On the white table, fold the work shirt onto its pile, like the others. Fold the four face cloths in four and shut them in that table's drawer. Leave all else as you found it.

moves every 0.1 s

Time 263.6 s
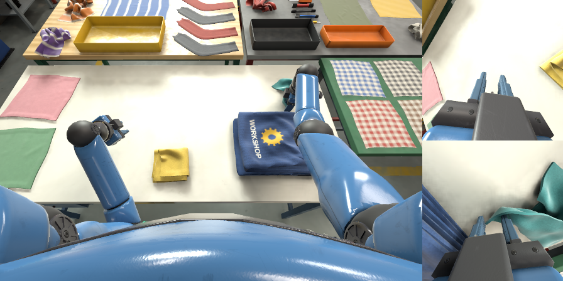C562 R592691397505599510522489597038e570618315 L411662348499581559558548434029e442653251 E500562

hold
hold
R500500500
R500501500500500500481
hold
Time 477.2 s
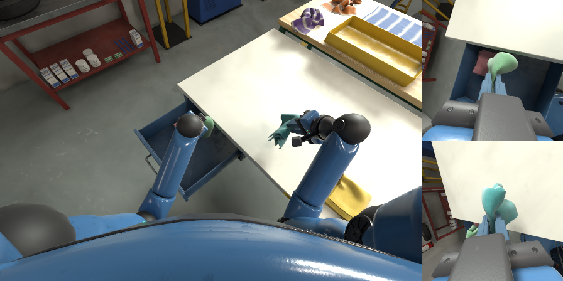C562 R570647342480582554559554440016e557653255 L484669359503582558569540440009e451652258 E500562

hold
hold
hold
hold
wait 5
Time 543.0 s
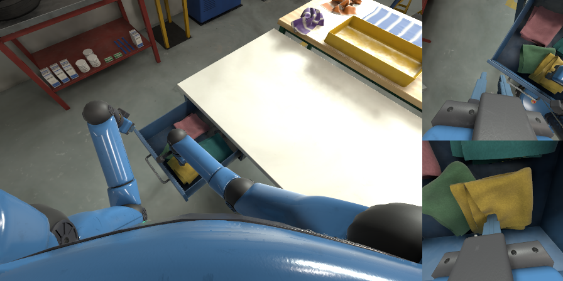C562 R464717333495600496568500427000e520640279 L414667354494592539586525455027e439651264 E500562

R499494501501500501511
R499493502501500502500
R499493503502499502529
R498496505504499503500
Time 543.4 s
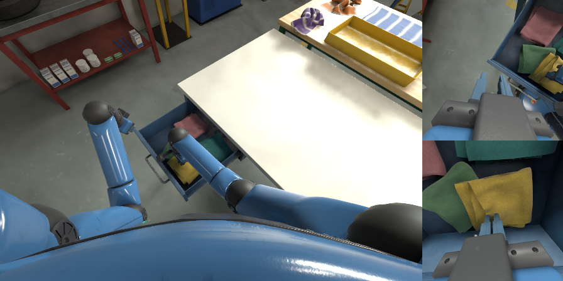C562 R463715334492600498568504427011e522641278 L414667354494592539586525455027e439651264 E500562

R497499506504499504500
R499503504503499503500
R500506501
R500507500
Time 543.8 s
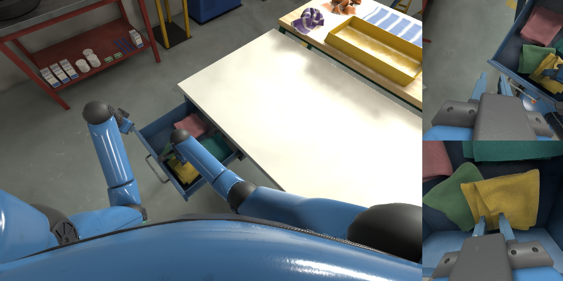C562 R463716335488599502569509428029e523642277 L414667354494592539586525455027e439651264 E500562

R500505501
R500503500
hold
hold
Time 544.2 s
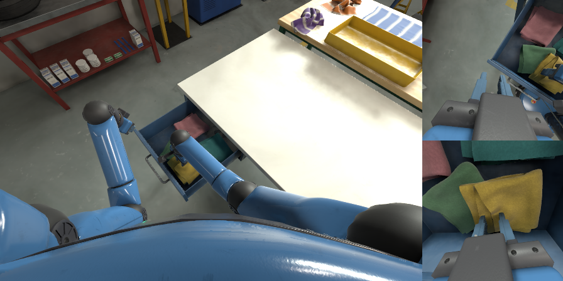C562 R463717335488599502569510428029e523642277 L414667354494592539586525455027e439651264 E500562

hold
R501500499500500500492
R502500498500500500490
R503500497500500500490
R503500497
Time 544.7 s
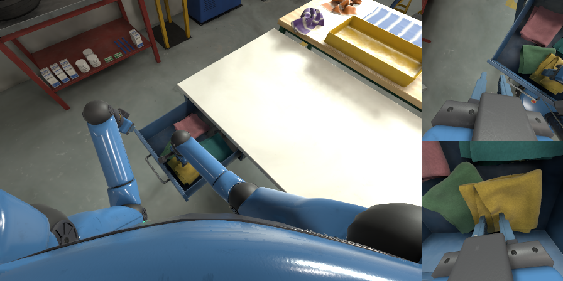C562 R463717335488599502569510428027e524643276 L414667354494592539586525455027e439651263 E500562

R503500497500500500490
R502500498500500500490
R502500498500500500491
R502500498500500500491
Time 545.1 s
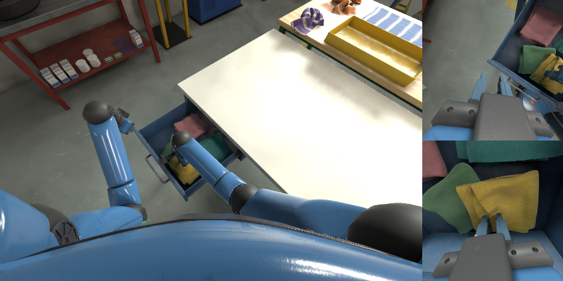C562 R464717334488599502569510428019e525644275 L414667354494592539586525455027e439651264 E500562

R502500498
R501500499500500500495
R500500500500500500495
R500500500500500500495
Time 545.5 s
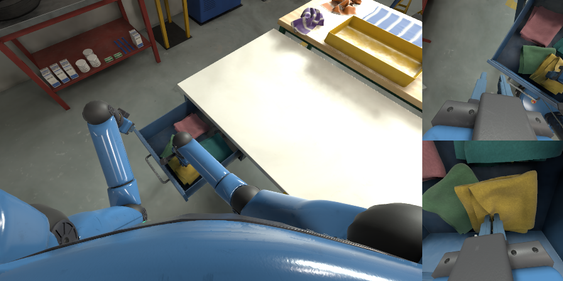C562 R465717333488599502569510428008e525644275 L414667354494592539586525455027e439651264 E500562

hold
hold
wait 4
R500498500
R499495500500500499500
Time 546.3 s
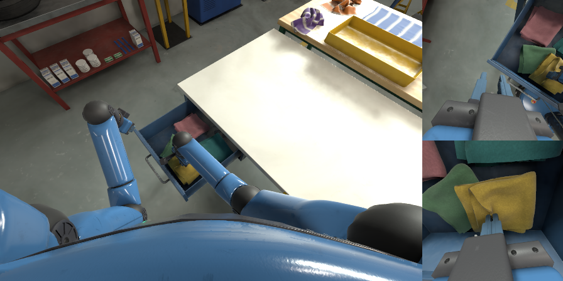C562 R465717333488599502569510428004e525644275 L414667354494592539586525455027e439651264 E500562

R499493501
R497491503
R496492504
R496494504499500500500
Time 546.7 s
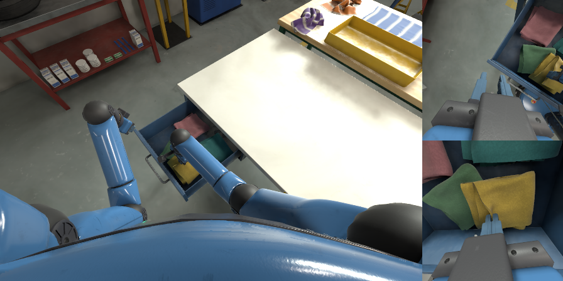C562 R463713335489599502569509428004e524643275 L414667354494592539586525455027e439651264 E500562

R495496504
R494497505
R493498506
R493498506
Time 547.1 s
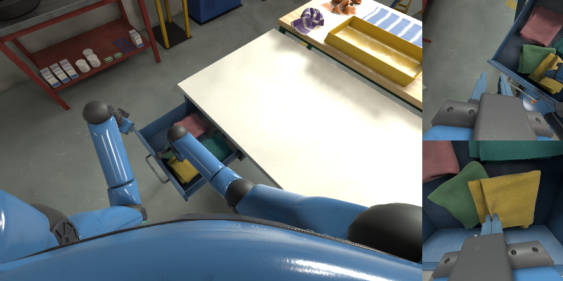C562 R461712337489599501569509428004e522641278 L414667354494592539586525455027e439651264 E500562

R495501506
R495504505
R496505504
R497504503
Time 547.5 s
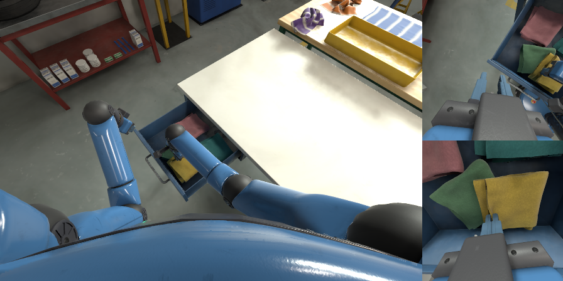C562 R459714339489599501569508428004e519639281 L414667354494592539586525455027e439651263 E500562

hold
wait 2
R500500500500500500523
hold
hold
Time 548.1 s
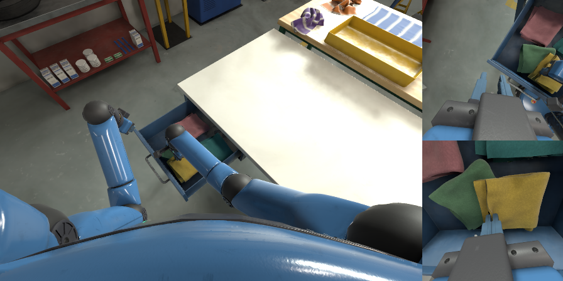C562 R459714339489599501569509428009e518638282 L414667354494592539586525455027e439651264 E500562

hold
hold
hold
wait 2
R500491500
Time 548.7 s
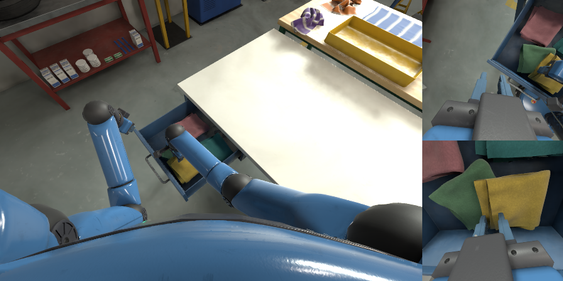C562 R458714339489599501569509428027e518638282 L414667354494592539586525455027e439651264 E500562

R500481500501500500505
R502473501502500500500
R503466501503501500510
R506462502504501500500
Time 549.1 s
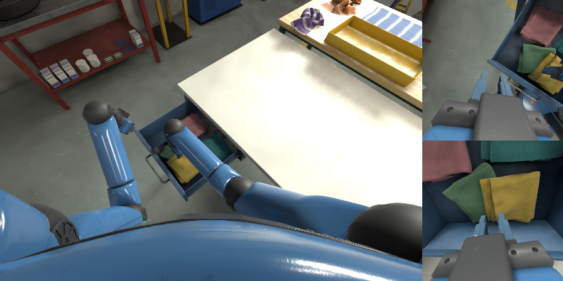C562 R459703340489599505569511428033e521640279 L414667354494592539586525455027e439651264 E500562

R511462501505501499507
R515462500506502499500
R518464499506502500505
R520469500506502500500
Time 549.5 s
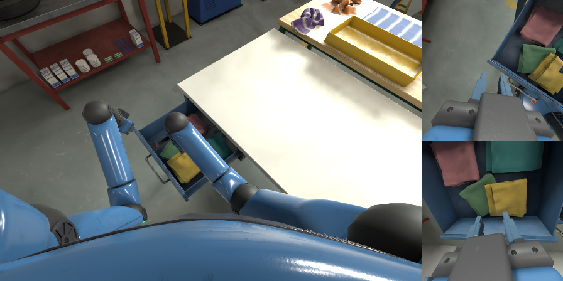C562 R465686340489598514567517428045e525644275 L414667354494592539586525455027e439651264 E500562

R521473501506502500500
R523478501505501500500
R526481501504501500505
R530482501504501500500
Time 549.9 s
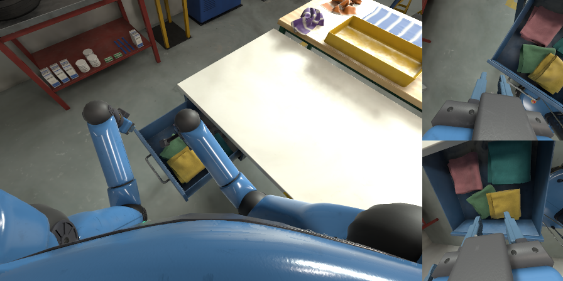C562 R474676340489597521566523428050e531647271 L414667354494592539586525455027e439651264 E500562

R533483501504501500503
R535484502504501501500
R538485502504501501500
R539487501505501500500
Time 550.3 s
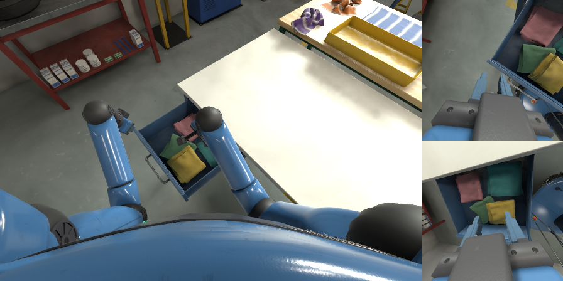C562 R491668341487595528564530429053e539650266 L414667354494592539586525455027e439651264 E500562

R540489501505501500505
R540490501504501501500
R539491500504501501500
R538493499504501500500
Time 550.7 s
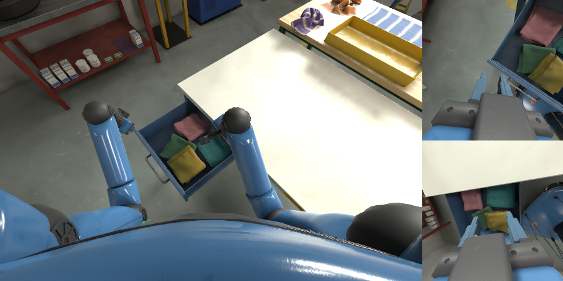C562 R507664341486593534563535430058e546652260 L414667354494592539586525455027e439651264 E500562

R537494498503501500500
R537495497503501500500
R537495497503501499505
R537495496
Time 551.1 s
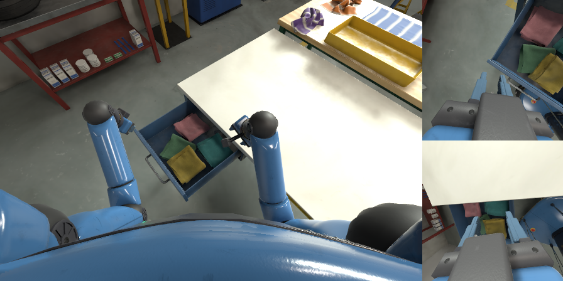C562 R526661340487591540562539432058e551653253 L414667354494592539586525455027e439651264 E500562

R536496495502500499500
R536497495502500499500
R537497494502500500497
R538497493502501500500
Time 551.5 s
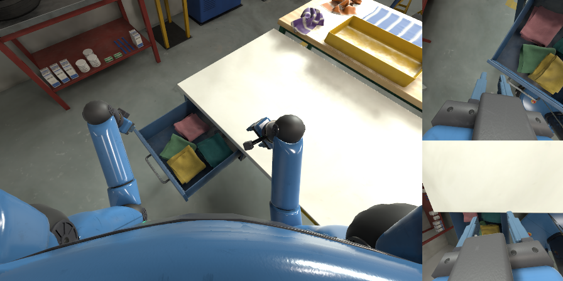C562 R542659338486590542562541433063e553653248 L414667354494592539586525455027e439651263 E500562

R537498493502501499500
R537498493502500499500
R537498492502500499500
R530499493502501499500
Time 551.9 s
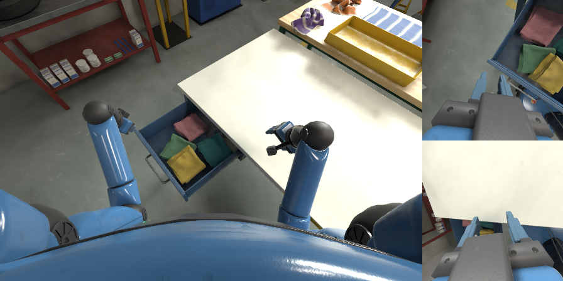C562 R559658335487588545562543434060e553653245 L414667354494592539586525455027e439651264 E500562

R521500495
R511500497
hold
hold
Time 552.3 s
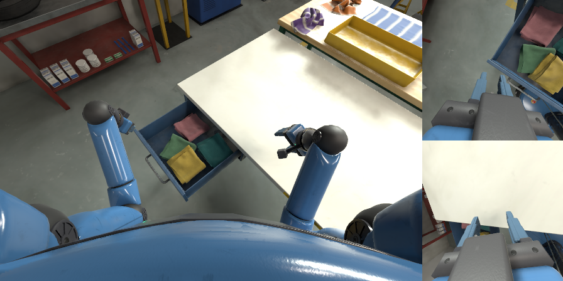C562 R565658333488588546561543434060e552653244 L414667354494592539586525455027e439651264 E500562

hold
L499501497500498498500
R500499500 L499503494500496495500
L499506491500494492500
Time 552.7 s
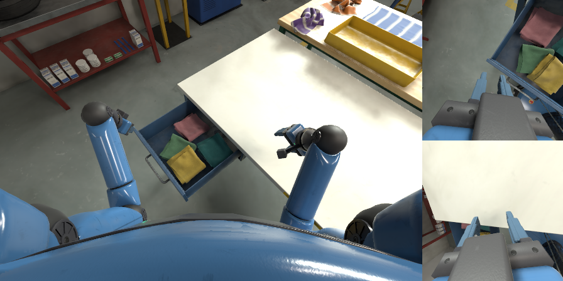C562 R565658333488588546561543434060e552653244 L414668352496592539588521458027e439651263 E500562

L499508488500492489500
L499509486500491488500
L499510487500491489500
R500500500 L500511487500491489500
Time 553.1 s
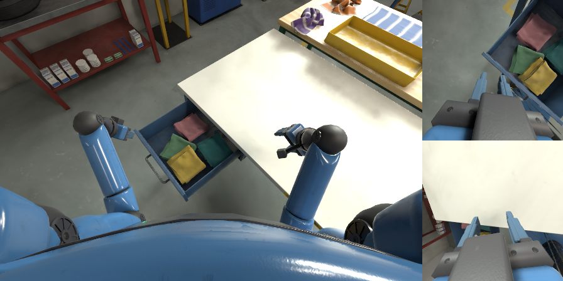C562 R565658333488588546561543434060e552653244 L413672347507592539595506470027e439652258 E500562

L501511487499491488500
L501511487499491488500
L501513486498492489500
L501514486497492489500
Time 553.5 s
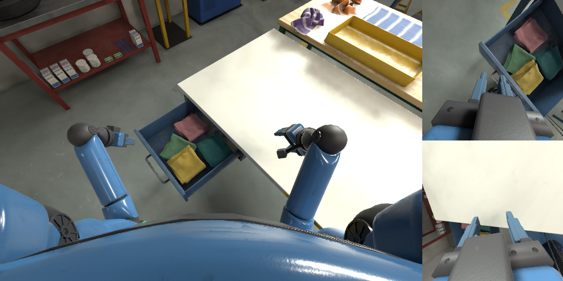C562 R565658333488588546561543434060e552653244 L414677342516590539598490482027e440653253 E500562

L501515485497491489500
L502515485497491489500
L503516486497492489500
L504516487497492489500
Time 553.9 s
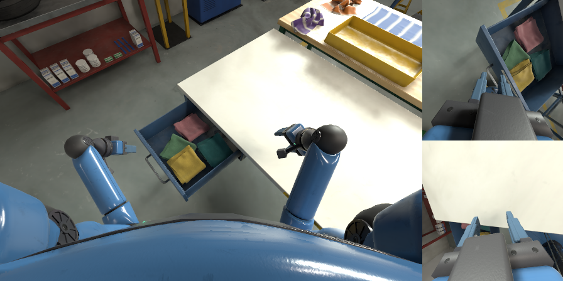C562 R565658333488588546561543434060e552653244 L415684334528588538596470498027e442653249 E500562

L506516489496492489500
L508516490497492488500
L509516492499492488500
L508516492499492488500
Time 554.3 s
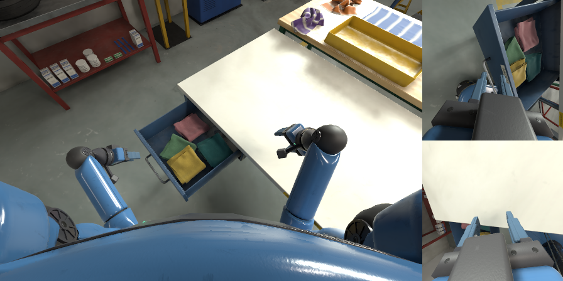C562 R565658333488588546561543434060e552653244 L418692330539583539588454511027e445653245 E500562

L508516492499493488500
L508516493499493488500
L509516493498492488500
L509516492498492488500
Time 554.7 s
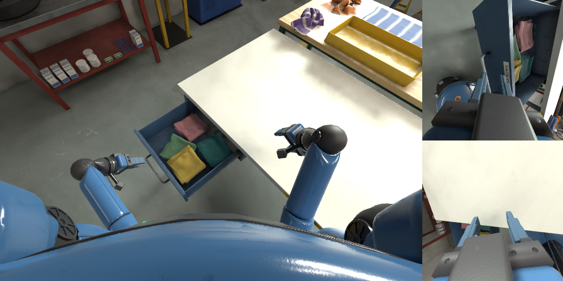C562 R565658333488588546561543434060e552653244 L422699327550576543576438522027e447653243 E500562

L508516493499493488500
L508516494499493488500
L508517494499492488500
L508517493499492488500
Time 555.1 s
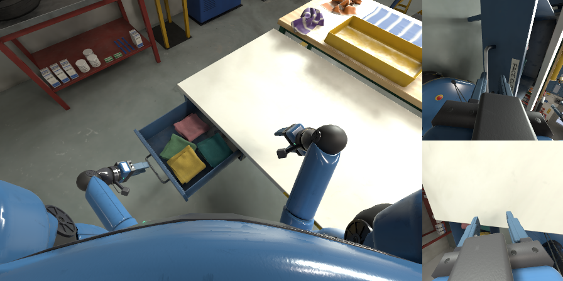C562 R565658333488588546561543434060e552653244 L426707324558566548559426531027e448653241 E500562

L508516494499493488500
L506513496499494490500
L504509497499496493500
L502505498500498497500
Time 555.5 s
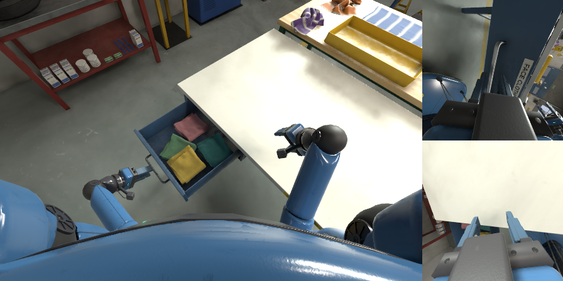C562 R565658333488588546561543434060e552653244 L428713322563557553544418537027e449653242 E500562

L501501499
hold
hold
L502501502
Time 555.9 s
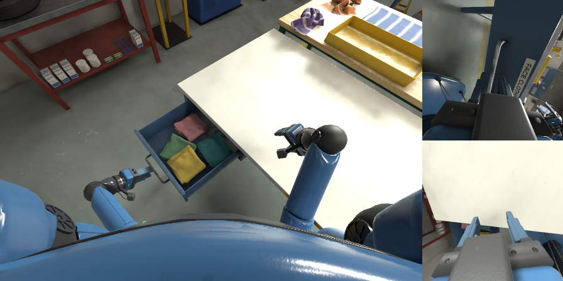C562 R565658333488588546561543434060e552653244 L429713322563557553543418537027e449653241 E500562

L504503503
L506505504
L507506505499500500500
L508507506
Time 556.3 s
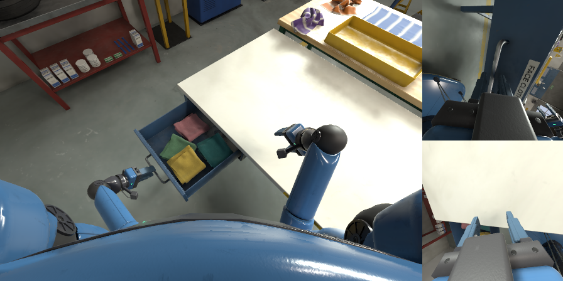C562 R565658333488588546561543434060e552653244 L431715323563557553544418537027e449653241 E500562

L508507506
L506505505
L504503503
L502502501
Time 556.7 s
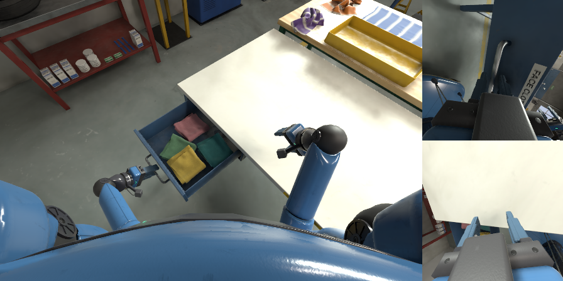C562 R565658333488588546561543434060e552653244 L434717326563557553544418537027e448653241 E500562

hold
hold
L500500500500500500472
hold
hold
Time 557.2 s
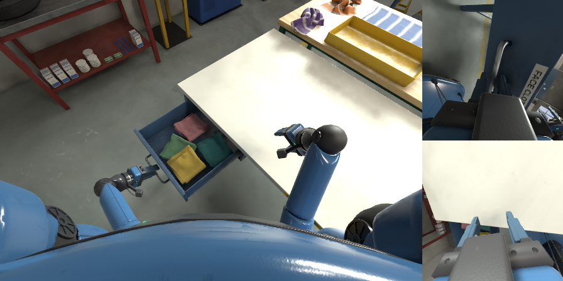C562 R565658333488588546561543434060e552653244 L434718326563557553544418537026e448653241 E500562

hold
hold
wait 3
L501500501
L504500503
